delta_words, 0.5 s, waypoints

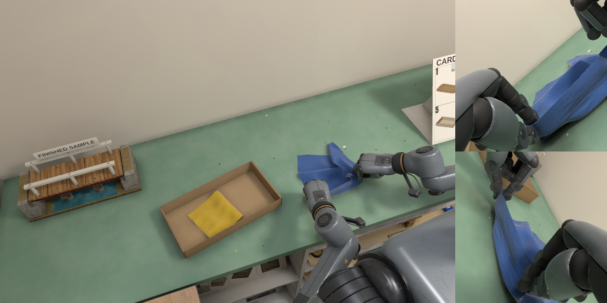R 357 987 677, -19 95 26, -92 -26 27, 0, tips 10 47 122, 23 39 121, 6 46 64, -14 43 56. L 208 988 616, -4 90 43, 9 44 -90, 0, tips 14 -43 123, 24 -49 124, 6 -45 63, -14 -43 56. Camera 1027, -5 77 63, 100 7 0

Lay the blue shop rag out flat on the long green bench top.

R right 3 down 9 near 7 tipnear 1 tipright 1 open 1t509514495i500492496m500499500r500500500 L right 3 down 11 near 7 tipaway 1 cw 1t505485495i499515493m500500501r500500500
